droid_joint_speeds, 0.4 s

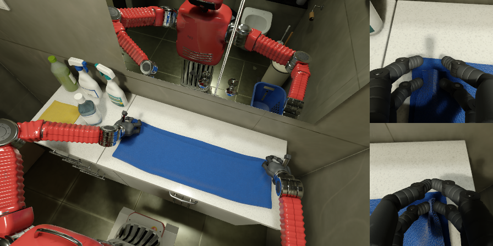R joints 100 75 -89 84 -99 49 -77, 674 -553 66, 70 0 -71, 0 -100 0, 0, tips 18 -4 147, 18 5 148, -18 9 145, -18 -8 145. L joints 120 38 -119 111 -128 58 -1, 654 164 31, 71 -2 -71, 0 -100 3, 24, tips 18 21 146, 18 -19 146, -18 -20 146, -18 20 146. Torso joints 315. Camera 257 -206 922, 48 11 -87, 32 -95 5

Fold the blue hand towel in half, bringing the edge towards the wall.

[0.00, 0.00, 0.00, 0.00, 0.00, 0.00, 0.00, 1.00, 0.000, 0.000, 0.000, 0.000, 0.000, 0.000, 0.000, 0.000, 0.000, 0.000, 0.000, 0.000, -0.01, -0.02, 0.01, 0.00, 0.00, 0.01, 0.02, 0.93, 0.000, -0.013, -0.003, 0.000, 0.015, -0.004, 0.000, 0.013, -0.004, 0.000, -0.014, -0.004, 0.000]
